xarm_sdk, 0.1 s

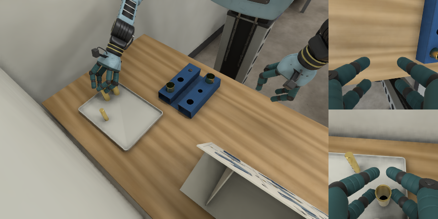R 656 -244 84, 78 8 -62, 10 -100 0, 8, tips 18 -12 130, 19 12 130, -19 18 131, -19 -18 131. L 361 251 157, 0 -26 -97, -1 -97 26, 36, tips 19 27 132, 19 -26 131, -19 -26 131, -19 26 132. Base. Camera 840 243 594, -41 -38 -83, -63 77 -3
right.set_servo_cartesian([656.0, -244.4, 84.4, -179.6, -52.0, 5.2])
right.set_gripper_position(59)
right.move_thumb(18.2, -12.3, 129.6)
right.move_index(18.6, 11.7, 129.7)
right.move_middle(-18.6, 17.5, 130.7)
right.move_ring(-18.6, -17.7, 131.0)
left.set_servo_cartesian([361.0, 251.5, 157.2, 165.0, -0.1, -0.4])
left.set_gripper_position(277)
left.move_thumb(18.6, 26.6, 131.6)
left.move_index(18.6, -26.0, 131.0)
left.move_middle(-18.6, -25.8, 131.2)
left.move_ring(-18.6, 25.7, 131.6)
base.move(0.0, 0.0, 0.0)

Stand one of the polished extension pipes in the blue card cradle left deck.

right.set_servo_cartesian([654.9, -243.8, 100.8, -179.6, -52.0, 5.2])
right.set_gripper_position(0)
right.move_thumb(18.2, 2.0, 122.5)
right.move_index(18.6, -10.8, 117.0)
right.move_middle(-18.6, -9.9, 116.8)
right.move_ring(-18.6, 10.2, 116.5)
left.set_servo_cartesian([361.1, 251.7, 157.0, 165.0, -0.1, -0.4])
left.set_gripper_position(276)
left.move_index(18.6, -25.6, 131.2)
left.move_middle(-18.6, -25.9, 130.6)
left.move_ring(-18.6, 25.6, 131.7)
base.move(0.0, 0.1, 0.0)
